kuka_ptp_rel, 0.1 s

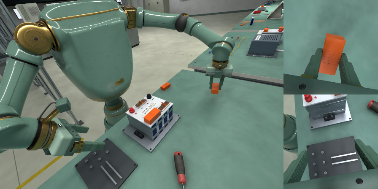R joints 10 46 5 114 133 -126 -18, 361 -289 196, 0 62 -79, 100 0 0, 90. L joints 78 43 -94 70 -121 84 -70, 539 333 88, 1 1 -100, 96 28 1, 32. Torso joints 404. Base. Camera 680 -335 504, -61 55 -57, 73 66 -15

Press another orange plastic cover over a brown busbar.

R: PTP_REL {A1 -0.08, A2 -0.05, A3 0.04, A4 -0.01, A5 -0.05, A6 -0.01, A7 -0.06}
L: PTP_REL {A1 0.74, A2 0.67, A3 -0.15, A4 3.79, A5 -0.75, A6 0.91, A7 1.39}
L: GRIP(22.7)
